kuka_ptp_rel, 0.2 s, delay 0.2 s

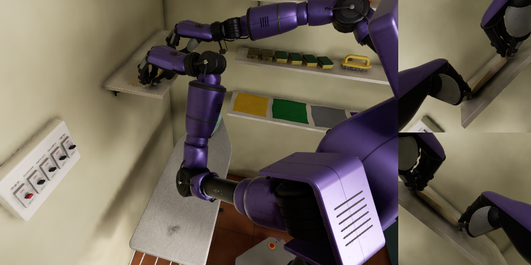R joints 118 -6 -136 58 -112 -5 -113, 1023 235 1491, 44 39 -81, 50 65 58, 0, tips 28 72 218, 38 95 222, 6 90 220, -22 88 213, -48 92 191. L joints 48 11 -20 116 -28 -103 24, 860 414 1488, 45 38 -81, -72 -38 -58, 0, tips 25 -67 219, 37 -89 220, 7 -86 219, -22 -88 213, -49 -92 191. Torso joints 730. Camera -97 732 2089, 63 -37 -69, -50 -87 2

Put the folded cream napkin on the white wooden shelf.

R: PTP_REL {A1 0.62, A2 -0.43, A3 -0.88, A4 0.22, A5 -0.03, A6 -0.14, A7 1.08}
R: SET_thumb({thumb_x 0.9, thumb_y 3.7, thumb_z -1.0})
R: SET_index({index_x -0.2, index_y -2.2, index_z -0.1})
R: SET_middle({middle_x 0.0, middle_y -1.0, middle_z 0.0})
L: PTP_REL {A1 -0.03, A2 0.05, A3 0.05, A4 0.22, A5 0.02, A6 -0.11, A7 -0.06}
